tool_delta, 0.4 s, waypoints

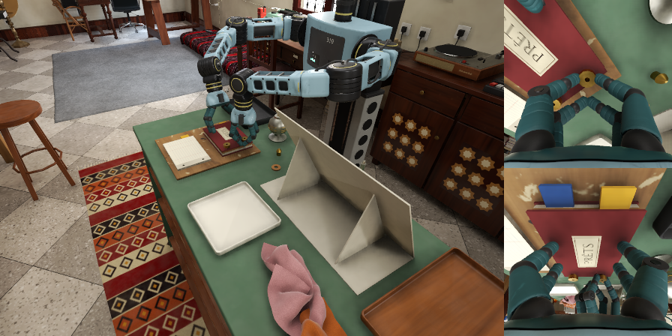R -110 565 971, 20 92 -35, 87 0 50, 80, tips 19 -48 131, 19 48 131, -19 48 131, -19 -48 131. L -30 570 877, -1 100 0, 98 1 -17, 17, tips 19 15 130, 19 -18 131, -19 -6 126, -19 5 126. Base. Camera 621, 0 62 78, 100 0 0

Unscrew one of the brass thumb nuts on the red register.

R503500506500500500485t500502500i500499501m500500500r500500500 L511515499499499376485t500484494i500526487m500513494r500488494 B500500500
